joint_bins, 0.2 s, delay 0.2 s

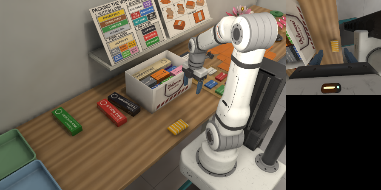R joints 120 -3 133 0 50 65, -103 -278 240, 0 1 -100, 8 100 1, 70. Torso joints 481. Base. Camera 694 243 986, -51 -56 -65, -73 68 0

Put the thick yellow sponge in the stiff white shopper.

129 128 128 128 128 127 162 128 150 128 128
